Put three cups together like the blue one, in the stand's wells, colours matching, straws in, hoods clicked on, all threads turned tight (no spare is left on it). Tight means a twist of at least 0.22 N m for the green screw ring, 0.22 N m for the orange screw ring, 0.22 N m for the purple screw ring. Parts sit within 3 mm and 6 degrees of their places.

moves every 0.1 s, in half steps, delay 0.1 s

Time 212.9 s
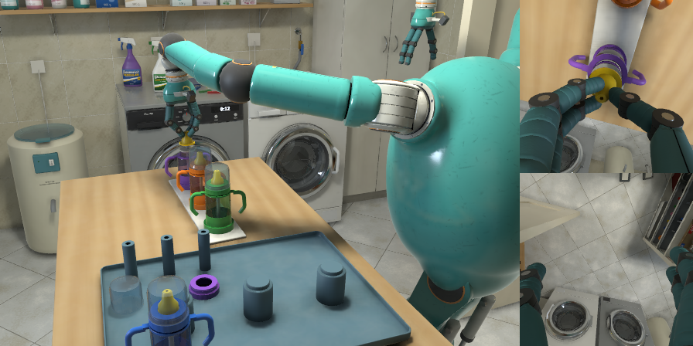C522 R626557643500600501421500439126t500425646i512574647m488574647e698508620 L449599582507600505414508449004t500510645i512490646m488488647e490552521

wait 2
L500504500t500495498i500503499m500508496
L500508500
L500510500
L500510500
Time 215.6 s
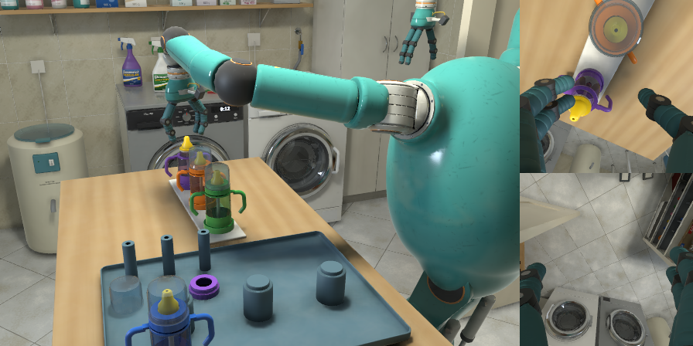C522 R627557642500600501421500439126t500425646i512574647m488574647e698508620 L453592560503600505431506427068t500543646i512459647m488458647e489547497

L517488402498466499500
L517494402498466501500
L519498402498466501500
L519498400498466501500
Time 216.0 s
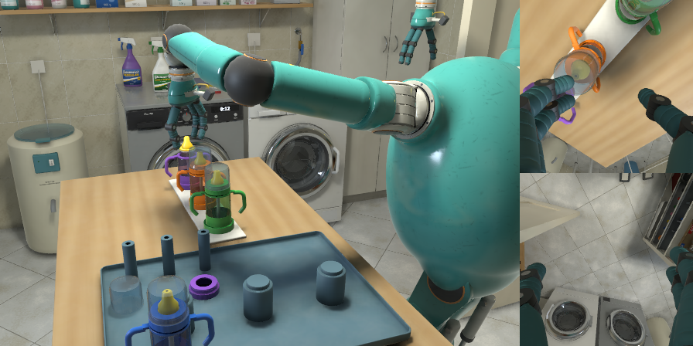C522 R626557643500600501421500439126t500425646i512574647m488574647e698508620 L457590538502600505453505412068t500543646i512459647m488458647e496542475

L517500402498466501500
L518500404498466499500
L519500402498466499500e558476437
L519504400498466499500
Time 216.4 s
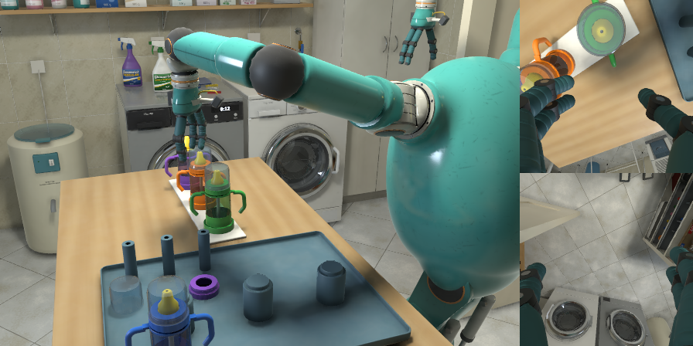C522 R627557643500600501421500439126t500425646i512574647m488574647e698508620 L461590516500600504478504403068t500543646i512459647m488458647e508535459

L517512402498464501500
L517526402498464501500
L519536402498466499500
L519542402498466499500e555486467
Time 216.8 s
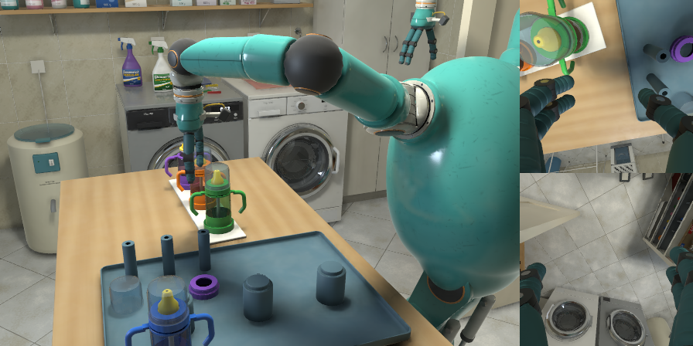C522 R627557643500600501421500439126t500425646i512574647m488574647e698508620 L465594495499600503505503400068t500543646i512459647m488458647e522530447

L517544402498466501500e552490470
L518544404498466501500e548492477
L518544404498468499500e541492483
L517548407498468499500e533494485
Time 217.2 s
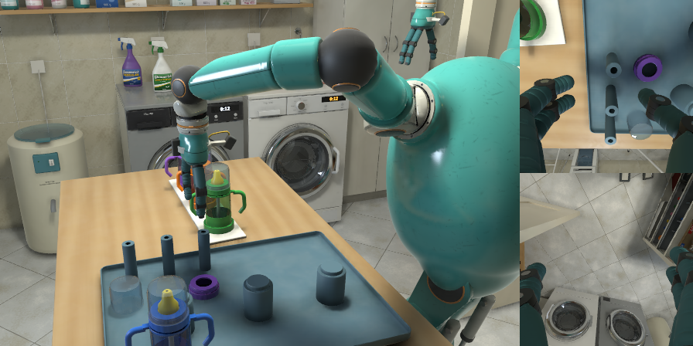C522 R627558643500600501421500439126t500425646i512574647m488574647e697507620 L469604473500600501530501405068t500543646i512459647m488458647e533528440

L516554411498468501500e524498488
L511570433498476501500e505504495
L507580455498484501500e488510501
L504568476500492500500e482512503
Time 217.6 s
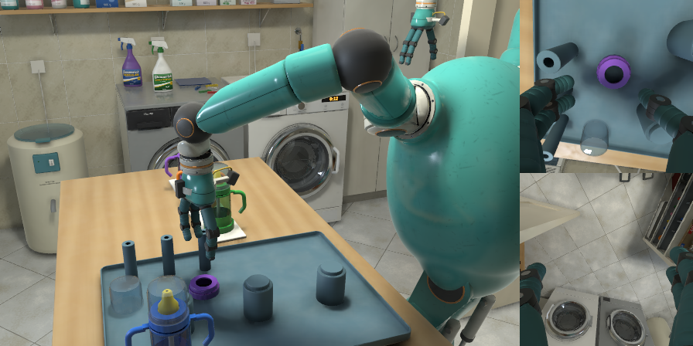C522 R627557643500600501421500439126t500425646i512574647m488574647e697507620 L472620455500600500550500413068t500543646i512459647m488458647e537528438

L503552489500496500500e485510504
L501526498
L500508500
hold
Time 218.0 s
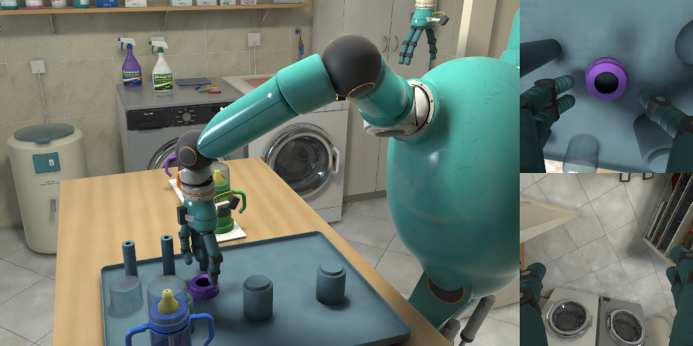C522 R626557643500600501421500439126t500425646i512574647m488574647e697508620 L472627454500600500552500414068t500543646i512459647m488458647e535529439

hold
L500516500
L498532499
L498538499
L500536500
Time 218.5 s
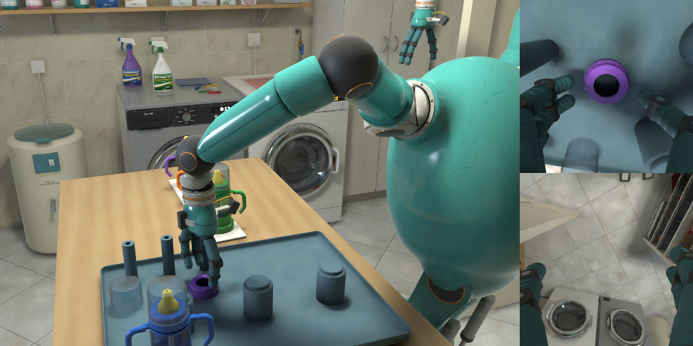C522 R627557643500600501421500439126t500425646i512574647m488574647e698508620 L472630454500600500552500414068t500543646i512459647m488458647e533530439

L500530500
L500520500
L500510500
hold
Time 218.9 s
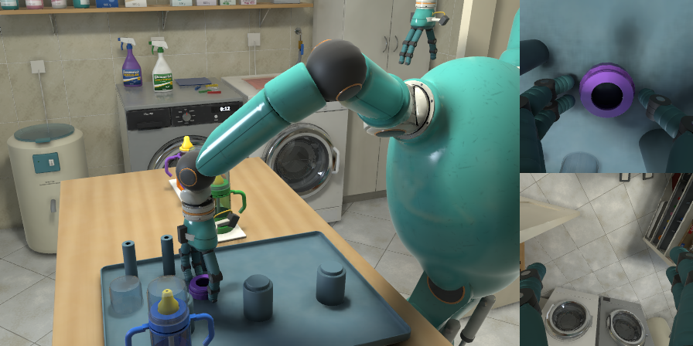C522 R627557643500600501421500439126t500425646i512574647m488574647e698508620 L472637454500600500552500414068t500543646i512459647m488458647e529531441

hold
L502502499t500492500i500508500m500508500
Lt500488500i500512500m500512500
L502504499t500488500i500511500
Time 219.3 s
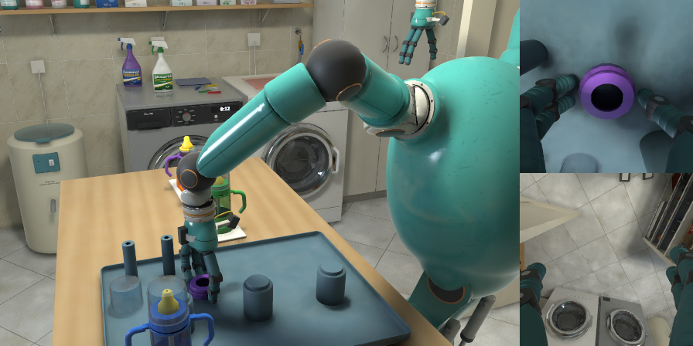C522 R627557643500600501421500439126t500425646i512574647m488574647e698508620 L472637454499600500552501414062t500539646i512462647m488459647e530531441

Lt500499500i500501500m500502500
Lt500492498i500507499m500503499
Lt500483495i500514497m500509498
Lt500477493i500519496m500515497
Lt500479494i500520496m500513498
